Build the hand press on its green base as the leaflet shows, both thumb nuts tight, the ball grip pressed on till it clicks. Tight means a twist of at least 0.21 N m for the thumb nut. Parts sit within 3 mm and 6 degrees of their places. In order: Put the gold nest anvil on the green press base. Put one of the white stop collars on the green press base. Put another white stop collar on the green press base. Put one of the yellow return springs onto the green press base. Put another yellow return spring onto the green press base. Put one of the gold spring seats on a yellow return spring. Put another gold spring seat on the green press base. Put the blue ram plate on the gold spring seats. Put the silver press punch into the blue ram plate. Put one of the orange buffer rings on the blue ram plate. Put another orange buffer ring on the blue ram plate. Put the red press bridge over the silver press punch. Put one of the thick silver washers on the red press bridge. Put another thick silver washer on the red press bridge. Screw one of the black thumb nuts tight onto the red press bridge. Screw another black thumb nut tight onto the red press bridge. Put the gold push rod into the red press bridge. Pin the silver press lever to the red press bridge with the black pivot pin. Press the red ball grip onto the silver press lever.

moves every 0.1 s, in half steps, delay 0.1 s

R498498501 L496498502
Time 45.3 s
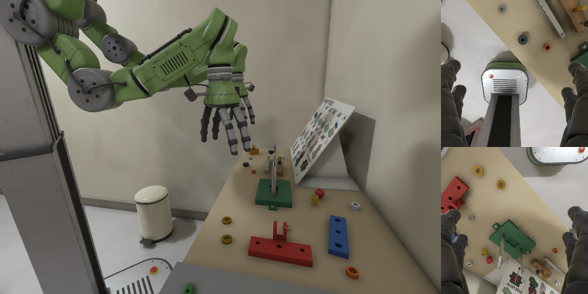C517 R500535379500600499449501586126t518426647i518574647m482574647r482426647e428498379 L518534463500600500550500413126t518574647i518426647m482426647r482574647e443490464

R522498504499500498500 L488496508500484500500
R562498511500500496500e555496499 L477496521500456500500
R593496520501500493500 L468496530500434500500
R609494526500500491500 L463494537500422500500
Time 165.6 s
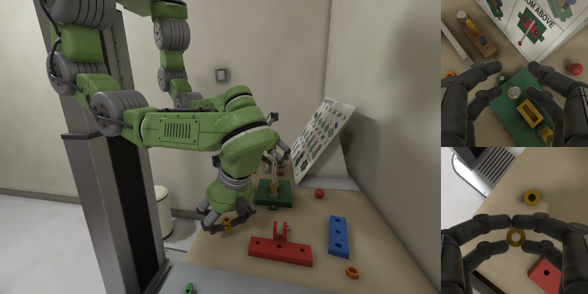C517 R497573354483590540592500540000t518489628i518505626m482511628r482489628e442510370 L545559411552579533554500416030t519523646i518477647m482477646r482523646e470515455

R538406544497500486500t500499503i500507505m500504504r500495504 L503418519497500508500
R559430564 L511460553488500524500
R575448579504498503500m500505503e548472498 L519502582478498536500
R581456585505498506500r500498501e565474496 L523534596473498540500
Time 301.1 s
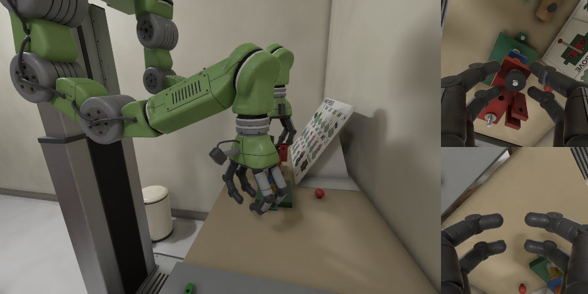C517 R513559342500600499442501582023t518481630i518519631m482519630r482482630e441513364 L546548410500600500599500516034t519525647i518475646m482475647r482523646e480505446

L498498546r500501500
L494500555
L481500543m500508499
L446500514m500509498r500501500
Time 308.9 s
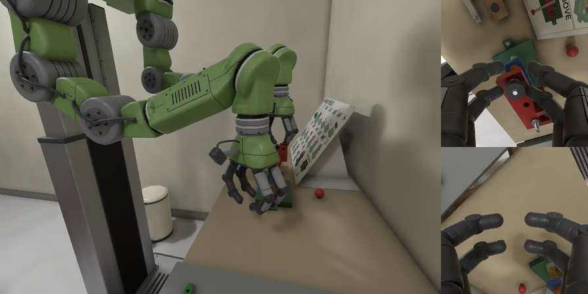C517 R513559342500600499442501582023t518481630i518519631m482519630r482482630e441513364 L545548412500600499574500433029t519523646i518478646m482477646r482524646e478500448

L486498507500404500500r500501500
L484500504500404500500m500501500r500499500
L485498501500404500500
L484500499501404502500
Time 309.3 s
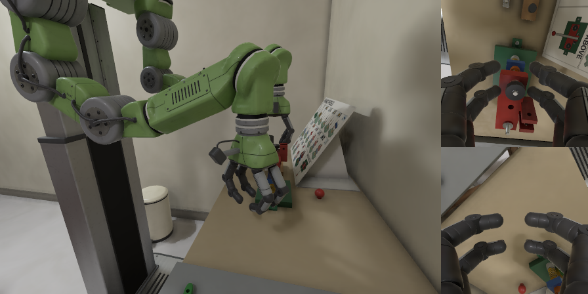C517 R513559342500600499442501582023t518481630i518519631m482519630r482482630e441513364 L543547414501600499600499490034t519525646i518475647m482474647r482526647e476504449

L485500496501404502500
Re502502499 L485500492500404500500e496510497
L487500491500404500500e496506497
L487500493500422500500e500504496
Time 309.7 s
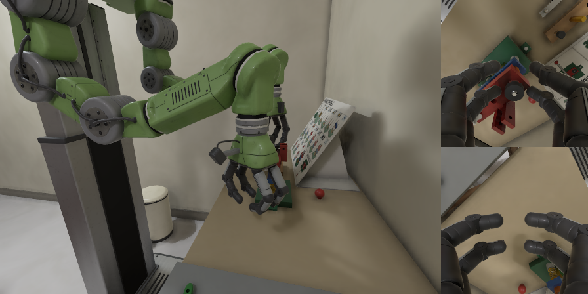C517 R513559342500600499442501582023t518481630i518519631m482519630r482482630e441514364 L540547413501600500583500556034t519525646i518475647m482475647r482525647e475508449

L494500496500460500500e503502496
hold
hold
hold
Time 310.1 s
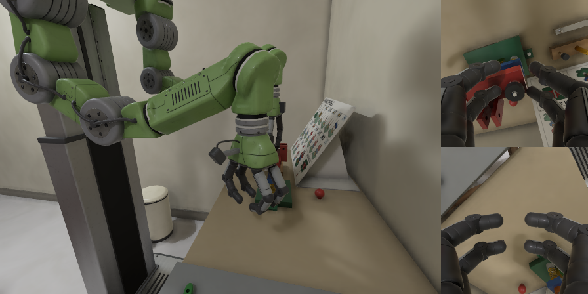C517 R513559342500600499442501582023t518481630i518519631m482519630r482482630e441514364 L539548412501600500559500581034t519525646i518475647m482475647r482525647e474508449

Lt500495500i500506500m500506500r500494500
L496500502t500489500i500511500m500511500r500489500
Lt500493498i500511497m500511497r500489497
L498500501t500484494i500524490m500524490r500475489
Lt500478488i500533480m500536479r500463478
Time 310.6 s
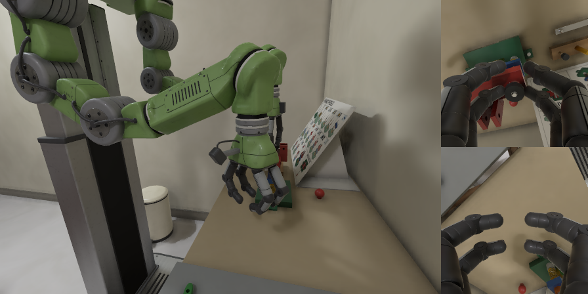C517 R513559342500600499442501582023t518481630i518519631m482519630r482482630e441514364 L538548413501600500559500581017t519516646i518484646m482481647r482520647e474508449

Lt500479489i500529482m500538478r500461477
Lt500486492i500519488m500537479r500462478
L498498501500500500500t500487493i500517490m500536480r500464480
Lt500488493i500516491m500535481
Lr500465481
Lm500534482
Lt500488494i500516491
L499498503500520500500
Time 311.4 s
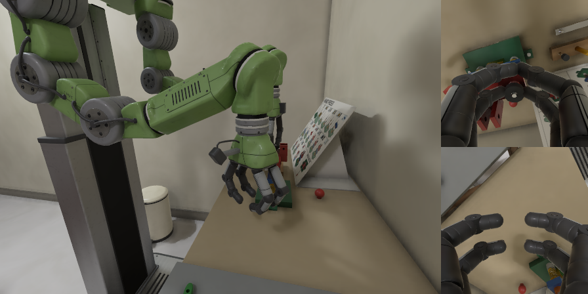C517 R513559342500600499442501582023t518481630i518519631m482519630r482482630e441514364 L539548413501600500559500581000t519508642i518497640m482482646r482518646e474508449

L504498507500560500500t500489494
L506498508500574500500r500466482
L504496503500548500500i500515491m500533482
L503496496m500532483r500467482
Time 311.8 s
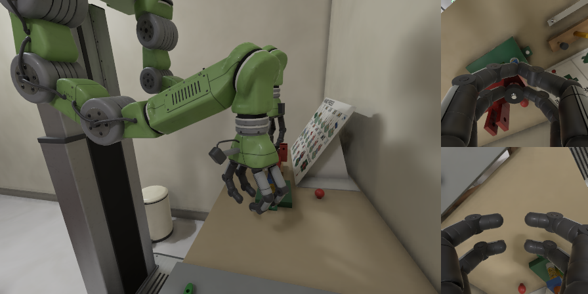C517 R512559343500600499442501582023t518481630i518519631m482519630r482482630e441514364 L539548414500600500580500559000t519508642i518498640m482483646r482518646e474507449

Li500514492r500467483
L501496493499502498500t500490494m500531484r500468483
hold
Lm500530484
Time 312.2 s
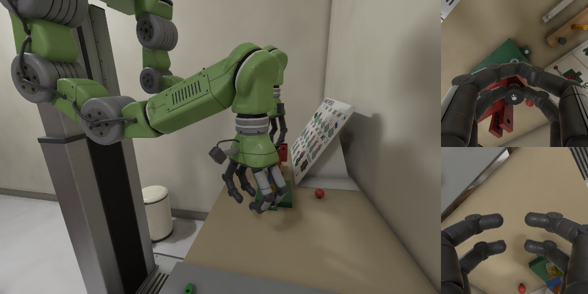C517 R513559343500600499442501582023t518481630i518519631m482519630r482482630e441514364 L539548415500600500584500554000t519508642i518498640m482483645r482518646e474506449

Lm500531484r500467483
Lt500489494m500531483r500467482
Li500515491
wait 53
Lt500492496i500511494m500528486r500471485
L501494493t500502500i500497501m500513494r500485494
Lt500513504i500482506m500497500r500502500
L501496493499496498500t500516505i500478507m500492501r500507501
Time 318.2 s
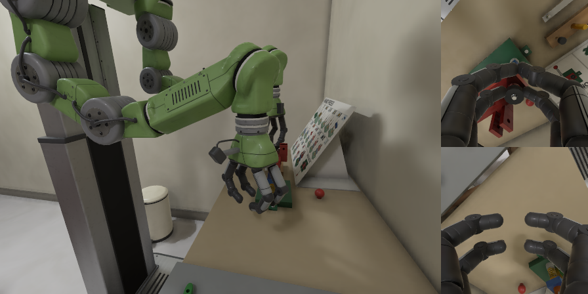C517 R513559343500600499442501582023t518481630i518519631m482519630r482482630e441514363 L539548414500600500584500554000t519510642i518496640m482482646r482518646e474506449

L497496490499462498500t500513504m500492501r500507501
L491496491500432500500m500493501r500506500
L492498497500456500500m500497500r500502500
L497500504500500500500m500500501
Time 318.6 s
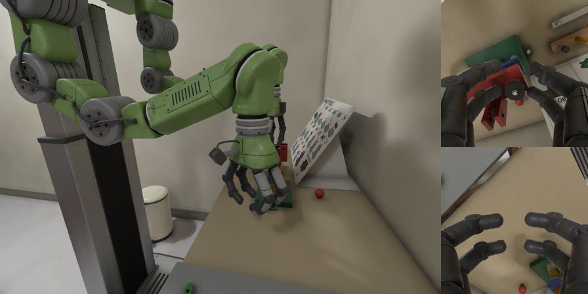C517 R513559342500600499443501582023t518481630i518519631m482519630r482482630e441514363 L539548412501600500565499576033t519524647i518476647m482474647r482526647e474507449

L500500504500516500500m500501500r500499500
hold
hold
hold
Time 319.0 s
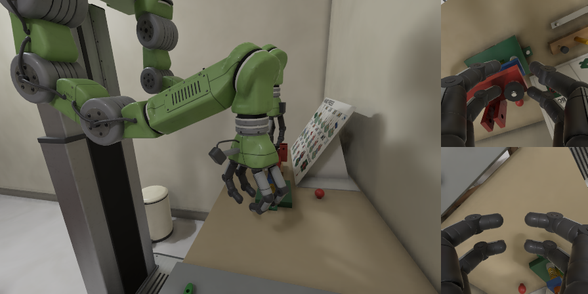C517 R513559342500600499442501582023t518481630i518519631m482519630r482482630e441514364 L539548413501600500570499572033t519525647i518476647m482475647r482525646e474507449

Lt500494500i500506500m500506500r500495500
Lt500488500i500511500m500511500r500489500
L498496501t500492500i500508500m500508500r500491500
Lt500493497i500511496m500511496r500489496
Lt500487493i500522489m500524489r500476489
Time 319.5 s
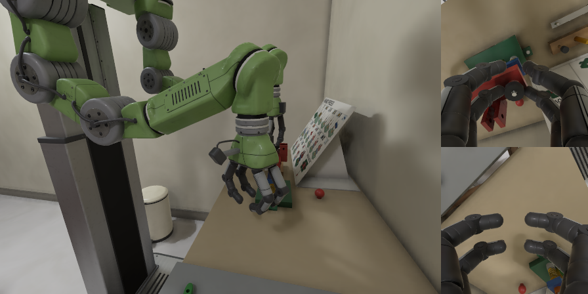C517 R513559342500600499442501582023t518481630i518519631m482519630r482482630e441514364 L539548413501600500570499572016t519515647i518483647m482480648r482520647e474507449

Lt500481489i500529483m500534482r500466482
Lt500484491i500524486m500535481r500465481
Li500518489m500535481
hold
Lm500535480r500466481
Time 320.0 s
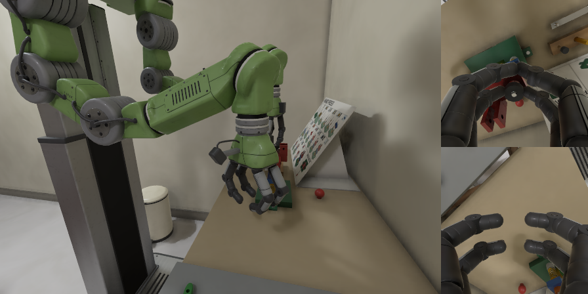C517 R513559342500600499442501582023t518481630i518519631m482519630r482482630e441514364 L539548413500600500570499572000t519507642i518497640m482481646r482518646e474507449

Li500518489m500536480r500465481
hold
Lt500486492r500465480
hold
hold
hold
Li500519488
Lm500536479
hold
hold
Lr500464480
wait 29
L499496498
hold
hold
hold
L500496500498506501500
L501496502498516501500
L501496502499524498500
